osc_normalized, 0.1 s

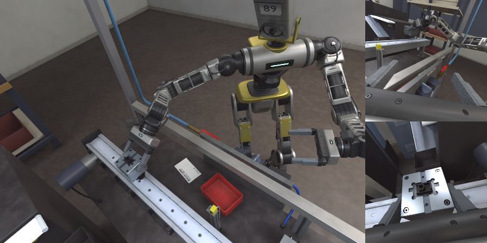R 483 -638 311, 58 -58 -58, -71 -71 0, 80. L 493 -69 303, -25 -96 -9, -97 25 0, 110. Camera 962 -363 967, -70 -9 -71, 4 99 -16

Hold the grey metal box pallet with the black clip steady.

[-0.001, 0.015, 0.000, 0.000, 0.000, 0.000, -0.27, 0.000, 0.000, 0.000, 0.000, 0.000, 0.000, -1.00]
